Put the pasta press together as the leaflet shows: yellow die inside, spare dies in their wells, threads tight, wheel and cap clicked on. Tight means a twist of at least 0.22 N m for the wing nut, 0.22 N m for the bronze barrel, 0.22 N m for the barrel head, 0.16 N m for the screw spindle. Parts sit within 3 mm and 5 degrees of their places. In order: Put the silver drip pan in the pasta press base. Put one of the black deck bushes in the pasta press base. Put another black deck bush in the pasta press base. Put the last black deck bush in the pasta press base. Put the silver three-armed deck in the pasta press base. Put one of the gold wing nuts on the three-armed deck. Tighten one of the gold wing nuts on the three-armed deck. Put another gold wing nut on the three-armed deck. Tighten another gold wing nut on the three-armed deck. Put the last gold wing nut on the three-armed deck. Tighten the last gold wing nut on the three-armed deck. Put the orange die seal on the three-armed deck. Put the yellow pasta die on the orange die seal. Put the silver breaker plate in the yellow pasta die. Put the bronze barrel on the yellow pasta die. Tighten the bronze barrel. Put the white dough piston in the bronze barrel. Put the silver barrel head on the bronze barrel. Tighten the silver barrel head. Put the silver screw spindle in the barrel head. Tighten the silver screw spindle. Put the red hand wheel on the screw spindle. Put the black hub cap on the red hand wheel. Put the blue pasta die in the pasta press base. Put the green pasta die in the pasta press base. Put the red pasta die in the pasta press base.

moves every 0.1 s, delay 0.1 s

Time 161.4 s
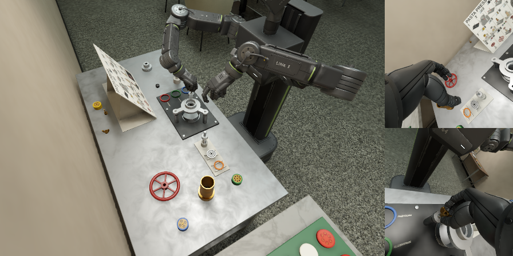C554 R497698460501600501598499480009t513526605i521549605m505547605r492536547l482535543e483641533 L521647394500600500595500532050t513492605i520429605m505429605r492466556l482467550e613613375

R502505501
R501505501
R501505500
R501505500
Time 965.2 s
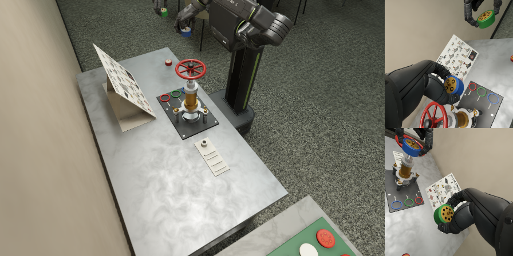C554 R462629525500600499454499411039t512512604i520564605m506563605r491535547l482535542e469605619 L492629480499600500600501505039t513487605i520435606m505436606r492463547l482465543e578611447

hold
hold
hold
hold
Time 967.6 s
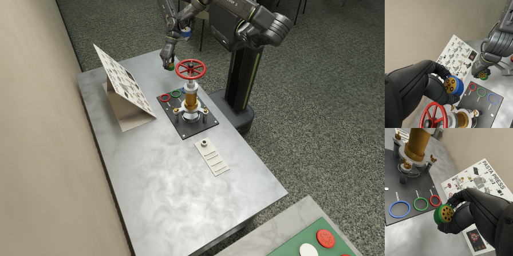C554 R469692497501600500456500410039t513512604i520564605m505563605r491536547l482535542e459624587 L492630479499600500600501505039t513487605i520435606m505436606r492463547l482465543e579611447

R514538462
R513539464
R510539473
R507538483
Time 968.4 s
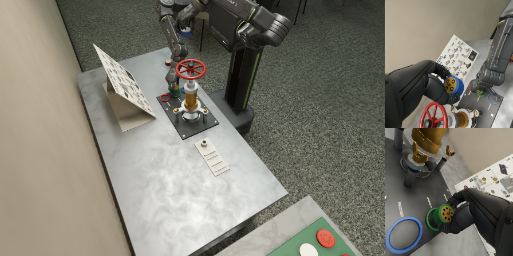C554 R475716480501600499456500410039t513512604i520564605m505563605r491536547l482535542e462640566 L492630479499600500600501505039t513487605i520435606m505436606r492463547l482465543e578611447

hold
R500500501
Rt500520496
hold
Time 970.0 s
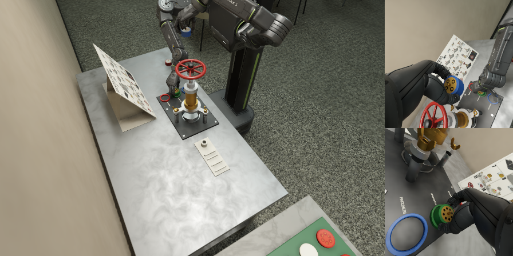C554 R475721480500600499456499410039t512512604i520564605m505563605r491536547l482535542e461647566 L492630479499600500600501505039t513487605i520435606m506436606r492463547l482465543e579611447

R500503501
hold
R500502501
R500503502
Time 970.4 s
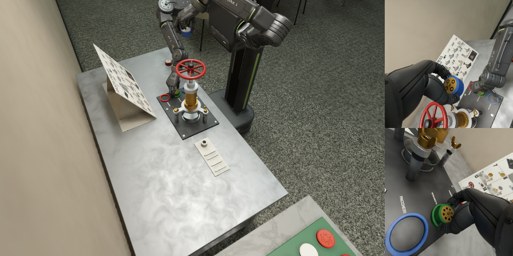C554 R475722480500600499456499410039t512512604i520564605m505563605r491536547l482535542e461648566 L492630479499600500600501505039t513487605i520435606m506436606r492463547l482465543e579611447

R500499501
hold
hold
hold
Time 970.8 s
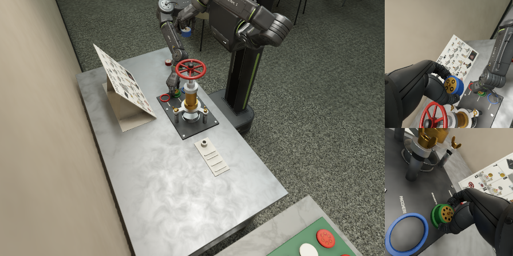C554 R475722480500600499456499410039t512512604i520564605m505563605r491536547l482535542e461648566 L492630479499600500600501505039t513487605i520435606m506436606r492463547l482465543e578611447

hold
hold
Rt501518497i499490499m500492498
R501499502t501508499i500496499m500496499
Rt500499500i500501500m500501500
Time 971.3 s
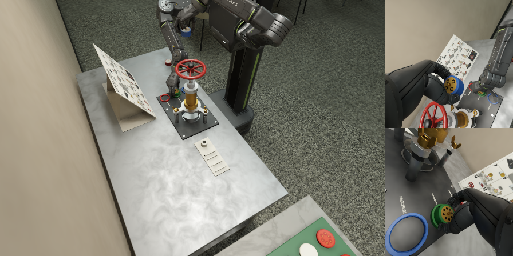C554 R475722480500600499456499410039t512512604i520564605m505563605r491536547l482535542e461648566 L492630479499600500600501505039t513487605i520435606m506436606r492463547l482465543e578611447

Rt500499500
Rt500499500i500502500m500502500
Rt500498500i500502500m500502500
Rt500497500i500504500m500504500
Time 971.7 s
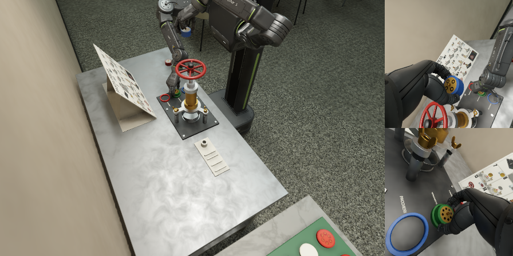C554 R475722480500600499456499410044t512509604i520566605m505565605r491536547l482535542e461648566 L492630479499600500600501505039t513487605i520435606m506436606r492463547l482465543e579611447

Rt500493500i500508500m500511500r500500503l500500502
Rt500495500m500509500r500499503l500499503
Rr500498506l501498505
Rm500501500r500499503l500499503 Lt503480496m499508498
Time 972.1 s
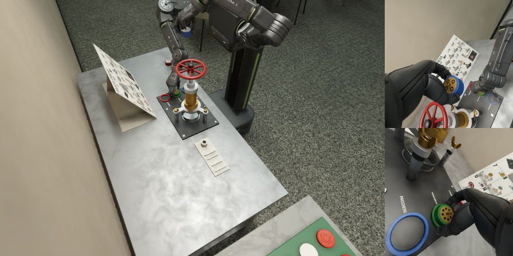C554 R475722480500600499456499410058t512504604i520574605m505575605r491535550l482534545e461648566 L492630479499600500600501505039t513487605i520435606m506436606r492463547l482465543e579611447

R500496501t501500500r500500503
R501492501r500500502l500500501
R501484500l500500501
R501477501501500500500r500500502l500500501
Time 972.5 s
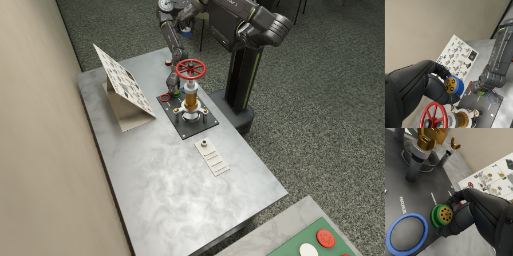C554 R475721480500600499456499410058t513504604i520574605m505575605r491534554l482533548e461647566 L492630479499600500600501505039t514487605i520435606m505436606r492463547l482465543e579611447

R500476501l500500501
R500480501r500500501l500500501 Lt500480496
R500488501l501500502
hold
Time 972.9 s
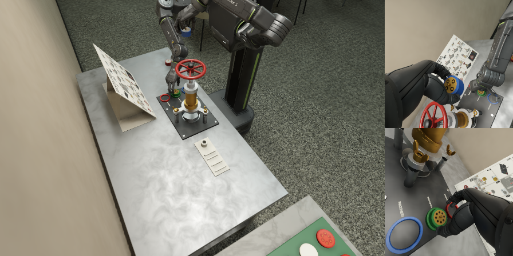C554 R475715480500600500456500410058t513504604i520574605m505575605r491534555l482533549e461643567 L492630479499600500600501505039t514487605i520435606m505436606r492463547l482465543e579611447

hold
hold
hold
R498495510i500501500
R496491519m500501500e493491516
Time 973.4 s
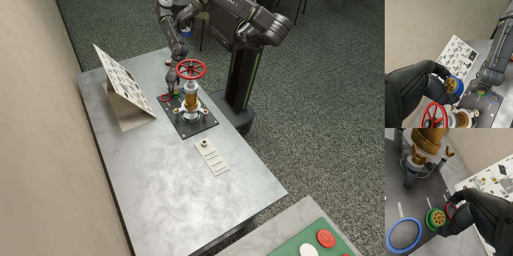C554 R475714480500600500456500410058t513504604i520574605m505575605r491534555l482533550e461643567 L492630479499600500600501505039t513487605i520435606m505436606r492463547l482465543e579611447

R493487531499499500500e489486528
R492487540499498500500t500499500i500501500
R490490549500497500500
R489494555500496499500
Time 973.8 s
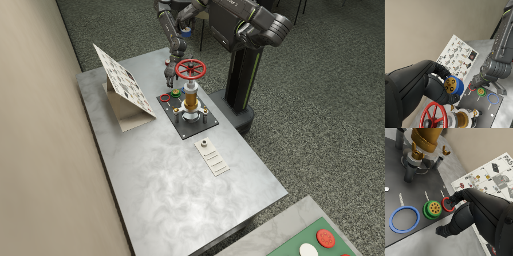C554 R473710489500600499457499410059t513504604i520575605m505575605r491534555l482533550e458639575 L492630479499600500600501505039t513487605i520435606m505436606r492463547l482465543e578611447

R488497558501496499500e486492555
R488498559501495499500e489493557
R488499559501495500500e493494558
R489499559501495500500t500499500i500501500m500501500e496496560
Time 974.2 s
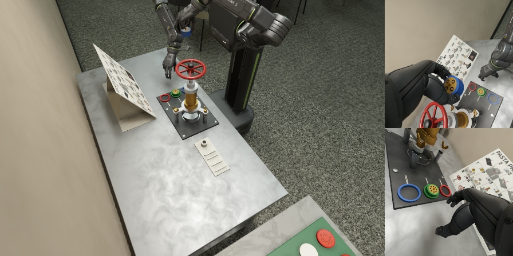C554 R469709507501600499461499408060t513503604i520576605m505576605r491534555l482533550e454637591 L492629479499600500600501505039t513487605i520435606m505436606r492463547l482465543e579611447

R489500559501496500500e500498561
R489501559501496500500e504498562
R489503559501496500500e507501563
R489505559500496499500t500499500e511507565
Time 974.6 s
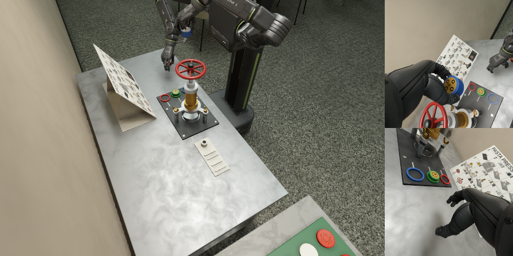C554 R466709525500600499465499406062t513502604i520576605m505576605r491534555l482533550e453636611 L492630479499600500600501505039t513487605i520435606m505436606r492463547l482465543e579611447

R490509558500496499500e514517566
R490513556500496499500i500501500m500501500e518525565
R490515551501497500500e520530560
R490515545501497500500t500499500e521527551
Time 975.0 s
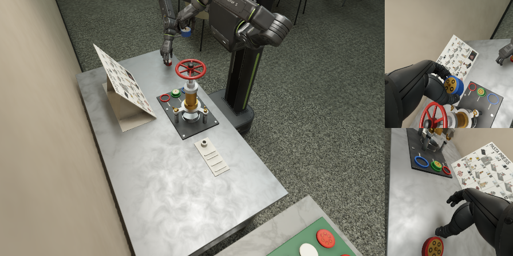C554 R462712543501600499469499405063t513502604i520577605m505577605r491534555l482533550e457640632 L492630479499600500600501505039t513487605i520435606m505436606r492463547l482465543e579611447

R492512536e519522540
R494509528e516517530
R497506517e510512518
R498503509
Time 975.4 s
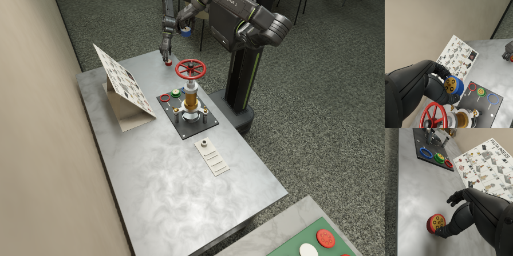C554 R460716554501600499471499404064t513501604i520577605m505577605r491534555l482533550e464648647 L492629479499600500600501505039t513487605i520435606m505436606r492463547l482465543e578611447

hold
R500500501
hold
hold
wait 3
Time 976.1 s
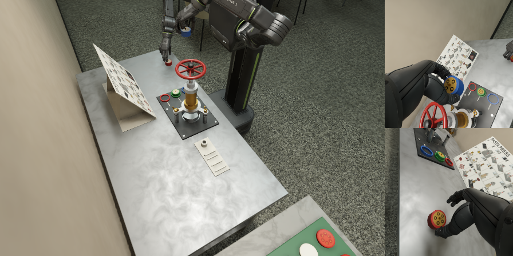C554 R459716555501600500471500404064t513501604i520577605m505577605r491534555l482533550e465650649 L492629479499600500600501505039t513487605i520435606m505436606r492463547l482465543e579611447

R501499500
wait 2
L501508502
L501518505
L501532507
L500542509
L499550510
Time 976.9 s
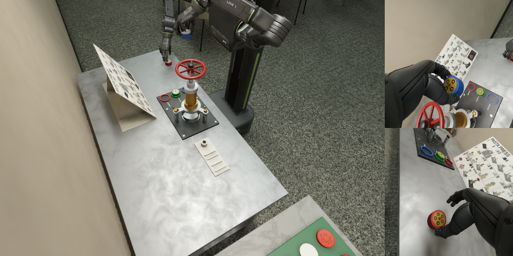C554 R459716555501600500471500404064t513501604i520577605m505577605r491534555l482533550e465650649 L492634480499600500600501505039t513487605i520435606m505436606r492463547l482465543e579612446

L499554511e497513494
L499557511500499500500e495512494
L500558511e494512494
L500558510e491513493
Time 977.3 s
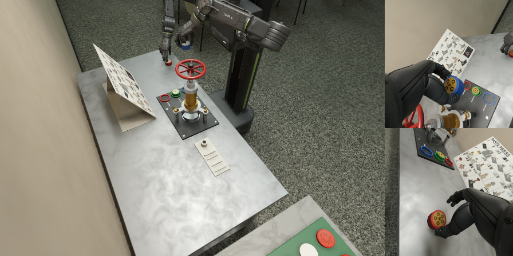C554 R459716555501600500471500404064t513501604i520577605m505577605r491534555l482533550e465650649 L491653483499600500600501506039t513487605i520435606m505436606r492463547l482465543e577617443

L501559509e489514493
L501559507e488515493
L502560506e487517492
L502559505e485519492
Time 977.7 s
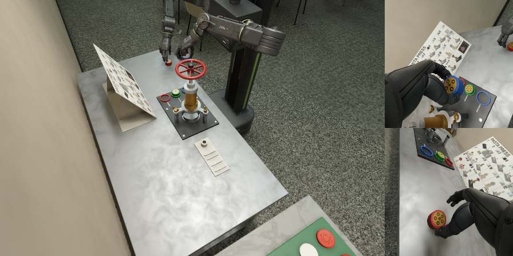C554 R459716555501600500471500404064t513501604i520577605m505577605r491534555l482533550e465650649 L491672486499600500600501506039t513487605i520435606m505436606r492463547l482465543e574622441

L502559505e483521492
L502559504e481522493
L501559503e480530492
L501558502e481536491
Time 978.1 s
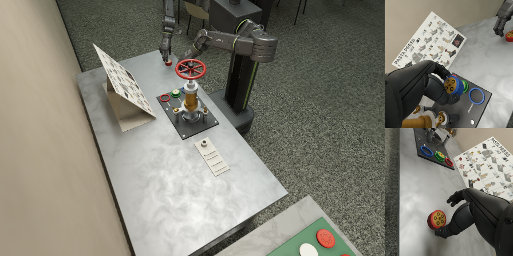C554 R459716555501600500471500404064t513501604i520577605m505577605r491534555l482533550e465650649 L491689487499600500600501506039t513487605i520435606m505436606r492463547l482465543e569627439

L501557501
L501553500
L501546500
L501537501
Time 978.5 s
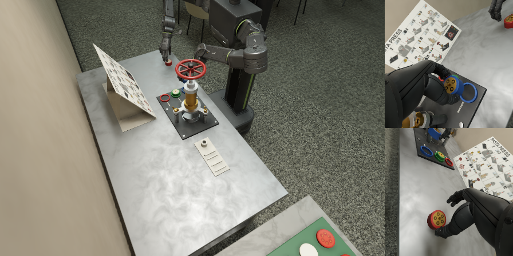C554 R459716555501600500471500404064t513501604i520577605m505577605r491534555l482533550e465650649 L491707487500600500600500506039t513487605i520435606m505436606r492463547l482465543e564638437

L501528501
L501517500
L501508500
hold
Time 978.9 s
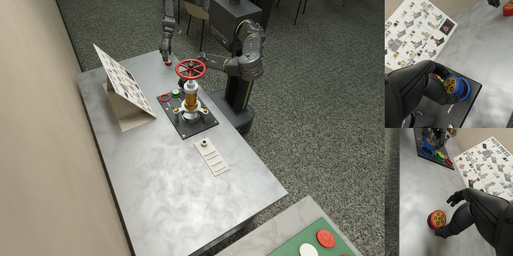C554 R459716555501600500471500404064t513501604i520577605m505577605r491534555l482533550e465650649 L491718488500600500600500506039t513487605i520435606m505436606r492463547l482465543e561645436

hold
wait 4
L500500499
hold
hold
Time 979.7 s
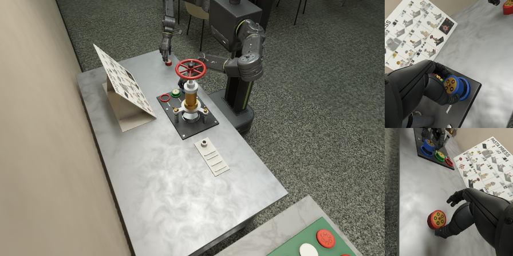C554 R459716555501600500471500404064t513501604i520577605m505577605r491534555l482533550e465650649 L491718487499600500600501506039t513487605i520435606m505436606r492463547l482465543e561645436

L501499500
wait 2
L501500501
L500501502
L500502503
L500503502
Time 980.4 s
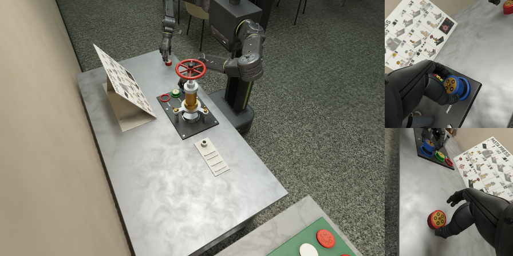C554 R459716555501600500471500404064t513501604i520577605m505577605r491534555l482533550e465650649 L491719487499600500600501506039t513487605i520435606m505436606r492463547l482465543e560645436

L500504502
L500504501
L500504501
hold
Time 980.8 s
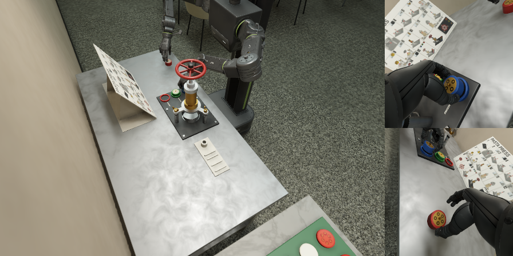C554 R459716555501600500471500404064t513501604i520577605m505577605r491534555l482533550e465650649 L491720488499600500600501506039t513487605i520435606m505436606r492463547l482465543e559646436

L501503501
L501502500
L501502500
L501502500
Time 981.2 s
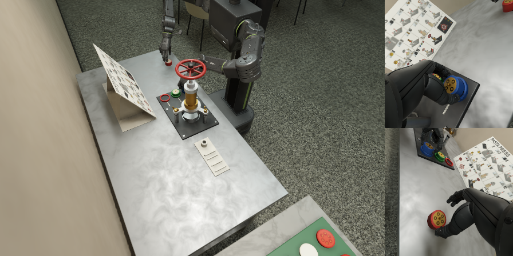C554 R459716555501600500471500404064t513501604i520577605m505577605r491534555l482533550e465650649 L491721488499600500600501506039t513487605i520435606m505436606r492463547l482465543e559647436

L501502500
L501502500
L501502500
L501502501
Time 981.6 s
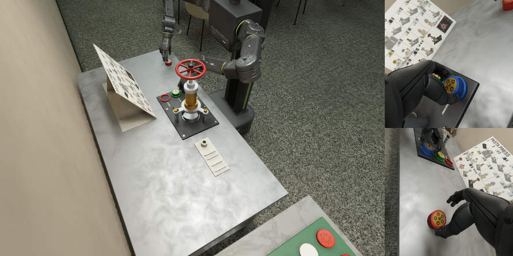C554 R459716555501600500471500404064t513501604i520577605m505577605r491534555l482533550e465650649 L491722488499600500600501506039t513487605i520435606m505436606r492463547l482465543e559648436

L501502501
L501502501
L501502500
L501499500
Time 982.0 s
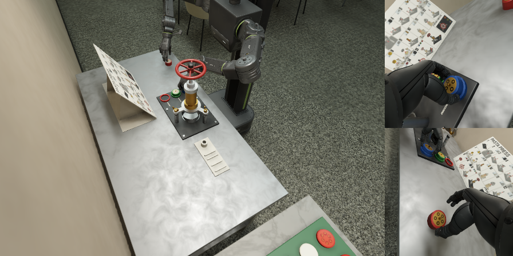C554 R459716555501600500471500404064t513501604i520577605m505577605r491534555l482533550e465650649 L491723488499600500600501506039t513487605i520435606m505436605r492463547l482465543e559648436

hold
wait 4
Lt500483497i499511498m501506499
Lt500493499i499505499m500503499
Lt500501500i500499500m500499500
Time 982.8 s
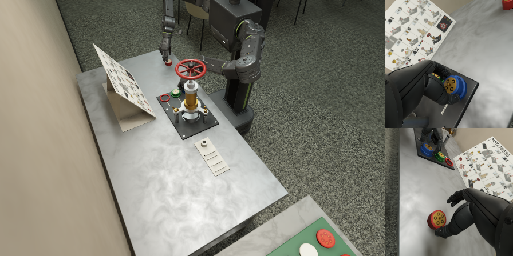C554 R459716555501600500471500404064t513501604i520577605m505577605r491534555l482533550e465650649 L491723488499600500600501506039t513487605i520435606m505436605r492463547l482465543e559648436

hold
Lt501501500i500498500m500498500
Lt500502500i500498500m500498500
Lt500504500i500495500m500495500
